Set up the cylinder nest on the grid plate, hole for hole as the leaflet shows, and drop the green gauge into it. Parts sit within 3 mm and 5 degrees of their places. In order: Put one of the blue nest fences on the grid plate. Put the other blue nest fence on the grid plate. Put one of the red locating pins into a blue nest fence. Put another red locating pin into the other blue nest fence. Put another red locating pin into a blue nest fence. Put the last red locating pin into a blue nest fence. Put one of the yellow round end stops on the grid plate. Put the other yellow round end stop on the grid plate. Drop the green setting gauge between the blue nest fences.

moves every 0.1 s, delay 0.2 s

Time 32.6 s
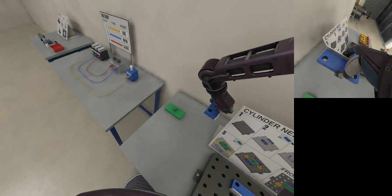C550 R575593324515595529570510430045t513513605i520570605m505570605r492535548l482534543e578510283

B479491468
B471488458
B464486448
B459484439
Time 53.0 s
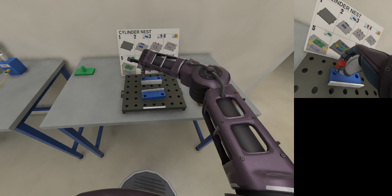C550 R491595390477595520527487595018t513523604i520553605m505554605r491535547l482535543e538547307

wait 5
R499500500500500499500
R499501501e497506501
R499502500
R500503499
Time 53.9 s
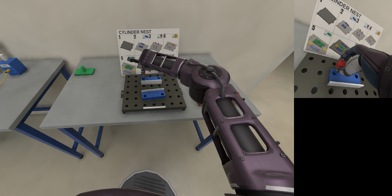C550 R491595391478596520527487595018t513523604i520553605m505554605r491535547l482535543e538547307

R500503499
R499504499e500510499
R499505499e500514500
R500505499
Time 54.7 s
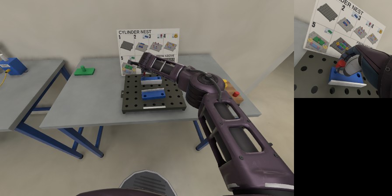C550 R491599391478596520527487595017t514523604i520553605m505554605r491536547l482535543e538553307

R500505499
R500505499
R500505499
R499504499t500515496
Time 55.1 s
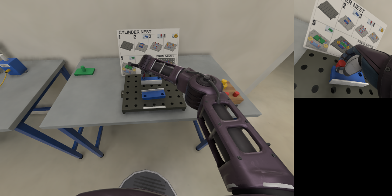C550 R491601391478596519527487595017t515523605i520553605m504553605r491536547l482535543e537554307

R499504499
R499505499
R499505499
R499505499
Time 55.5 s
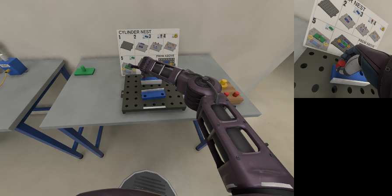C550 R491603391478596520527487595017t514523605i520553605m504553605r491536547l482535543e537555307

R500505499
R500504499
hold
hold
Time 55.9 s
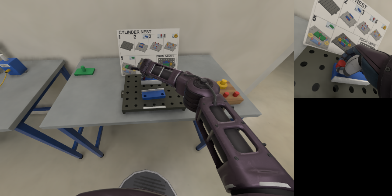C550 R491606391478596520527487595017t514523605i520553605m504553605r491536547l482535543e536557307

hold
Rt500507498i499496499m500497499
R499500499t500501500i500500501m500499500
Rt500498500i500502500m500502500
Rt500496500i500504500m500504500
Rt500493500i500508499m500508500r500500501l500500501
Rt499494500r500497503l500500503
Rt499497500m501504500r500498505l500499503
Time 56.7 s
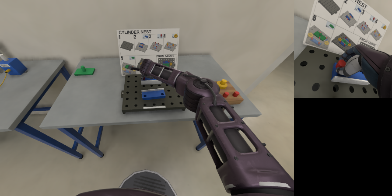C550 R491606391478596520527487595022t514521605i520555606m504555605r491536547l482535543e536557307

R500498499t499499500i500503500m501502500r500499503l501498505
R500490499t499492500i500509501m501509500r500500502l501498503
R501481499500501500500r500500502
R512474495500502500500i500506500l500500501
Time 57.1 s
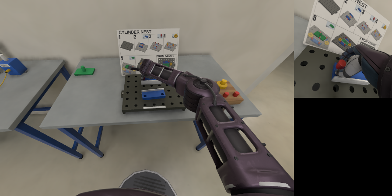C550 R491606391478596520527487595034t513516605i520562605m505562605r492534551l482534546e536557307

R526472490500503500500r500500502l500500502
R540477486500504500500r500500502
R548486483500505500500
R552494482501506500500r500500502
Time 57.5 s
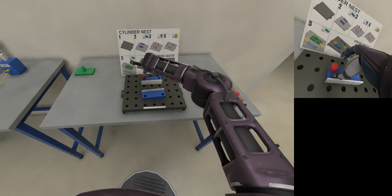C550 R496597389479596520529487595050t512508605i520570606m506570606r492534553l482533549e544551307

R553498481500506500500r500500501
R552500481500506500500
R552500481500506500500
R553500481500506500500
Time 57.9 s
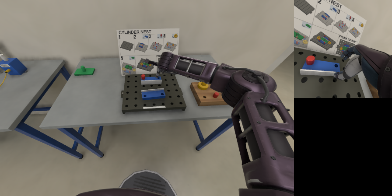C550 R517593382480595523537486592050t512508605i520570605m506571605r492534555l482533550e565548302

R552500481500506500500
R551500481501507500500
R551500481501507500500
R551500481500506500500
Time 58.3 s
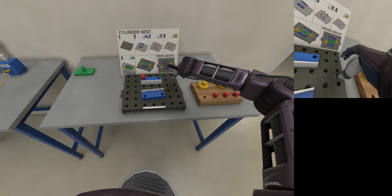C550 R539593375482595525545485588050t512508605i520570605m506571605r492534555l482533550e582547293

R551500482500506500500
R551499482500506500500
R550499482501506500500
R551500481501506500500
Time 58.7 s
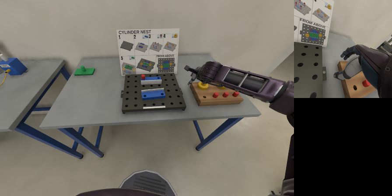C550 R561593367484595528553484583050t512508605i520570605m506571605r492534555l482533550e595547281

R551501481500506499500
R548503483500505500500
R543506485500504500500
R529509489500503500500
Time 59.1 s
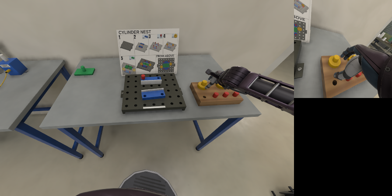C550 R582593360486594530560484578050t512508605i520570605m506571605r492534555l482533550e604548268

R514511494
R503508498
hold
hold
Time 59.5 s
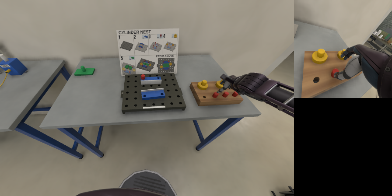C550 R595597356487594531563484576050t512508605i520570605m506571605r492534555l482533550e608550260

hold
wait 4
R499509500t500504500i500495500m500495500
R499518500501500499500
R498524500t500504500i500495500m500495500
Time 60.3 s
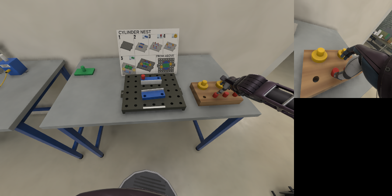C550 R596598355488594531563484576050t512508605i520570605m506571605r492534555l482533550e608550260

R498523500t500504500i500495500m500494500
R498519499t500504500i500495500m500494500e498504504
R499514499t500504500i500495500m500494500e499504501
R499506500t500504500i500494500m500494500e499501502
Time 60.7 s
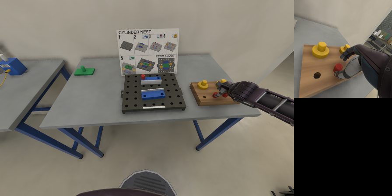C550 R596607356488594532563483576040t512512605i520565605m506565606r492534555l482533550e607554261

Rt500505500i500494500m500494500e500502499
Rt500505500i500494500m500494500
Rt500506500i499494500m500494500
R499499499t500506500i499494500m500494500
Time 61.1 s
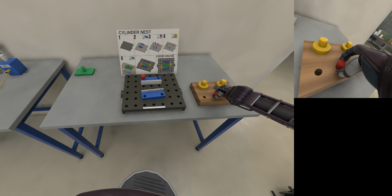C550 R595611356488594532563483576028t513517605i520557606m506557606r492534555l482533550e607555262

Rt500506500i500494500m500499500
Rt500506498i500497499m500497498
Rt501511497i499495498m499494497r500500498l500500498
Rt501514496i498494497m499492496l501500498
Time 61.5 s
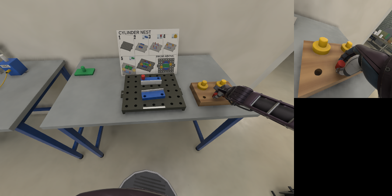C550 R596611356488594532563483575020t513521605i520553606m506553606r492534555l482533550e607556262

Rt501511497i499495498m499494497r500500497
Rm500494498l501500498
Rr500500498
Rr500500498l500500498
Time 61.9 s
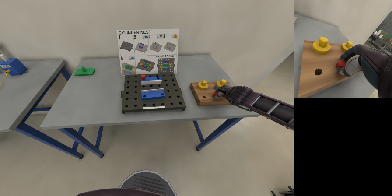C550 R596611356488594532563483575018t513522605i520552605m505552605r492534553l482533548e607556262

R499494500
R499486500t500512497i499494498r500500498l500500498
R499477499r500500498
R499472499m500494497r500500498l500501498
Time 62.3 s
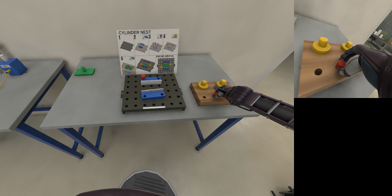C550 R596611356488594531563483576018t513522604i520552605m505552606r492533551l482533546e607555262

R494465499500499500500t501514496m500493497r500501498
R486459499499497500500t502515496i498493498m500492497
R474461499499495500500l500501499
R460470499499493500500r500501499e496485508
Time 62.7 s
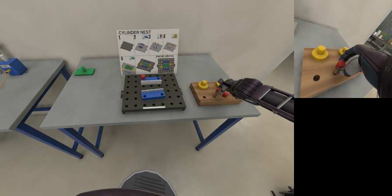C550 R595600356488594532563483576018t512522604i520552605m506552605r492534549l482534544e608551260

R450481499499493500500l500501499e493489514
R445490499499492500500e492493516
R445496498500492500500e489497520
R445498498500492500500m499493497r499501499
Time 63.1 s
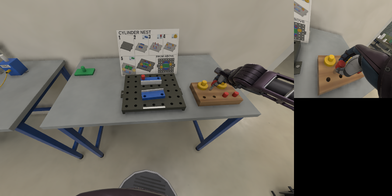C550 R580587355485595529556484581018t513522605i520552605m506552605r492535547l482535543e606545264

R444500498499492500500
R444500498499492500500
R445499498499492500500
R445499498499491501500
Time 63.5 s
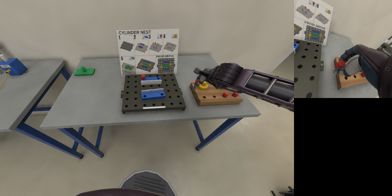C550 R558586355482595527547484587018t513522605i520552605m505552605r491536547l482535543e601544273

R444499498499491501500
R444499498500491500500e472495527
R445499498500492500500e468489527
R444499498499492500500e465486526
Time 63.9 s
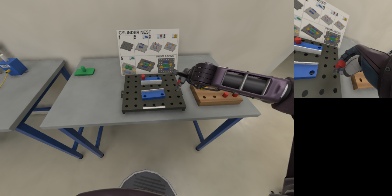C550 R535586354479595523536486592018t513522605i519552605m505552605r491536547l482535543e592544284

R444500498499493500500e462488525
R445502498500493500500t500515496e461487522
R450507498500494500500e463493519
R457515498500494500500e467504516
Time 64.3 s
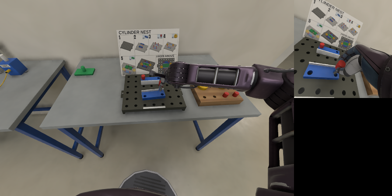C550 R512586354477595520525486596018t513522605i519552605m505552605r491536547l482535543e578539295

R470519498500496500500
R485518499
R496511499500499500500
hold
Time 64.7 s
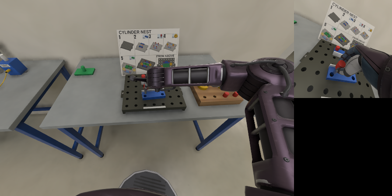C550 R495592353476595517518487598018t512522604i519552605m505552605r491536547l482535543e565539302

R500500499
hold
hold
hold
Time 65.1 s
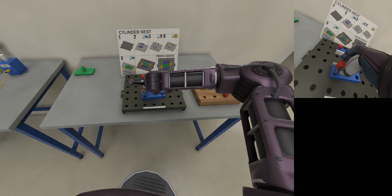C550 R494595353476595517517487598018t512522604i519552605m505552605r491536547l482535543e564541302

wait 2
R499500500
R499500501
R499501501
R499502500
R499503500
R499504499
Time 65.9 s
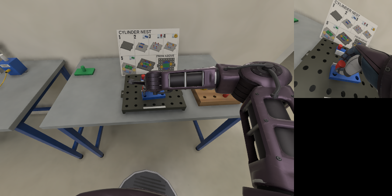C550 R494595354475595517517487598018t512522604i519552605m505552605r491536547l482535543e564541302

R500505499
R500505499
R499499499
hold
